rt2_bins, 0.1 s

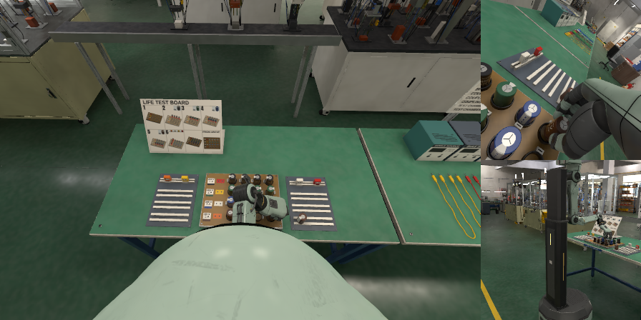R 444 -139 84, 0 0 -100, 2 -100 0, 25, tips 20 34 148, 31 77 150, 8 79 149, -14 51 67. Base. Head 0 55. Camera 102 0 979, 57 0 -82, 0 -100 0

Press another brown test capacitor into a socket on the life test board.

0 129 127 127 128 128 123 232 128 128 128 128 128 128 128 128 128 128 128 128 128 128 128 128 128
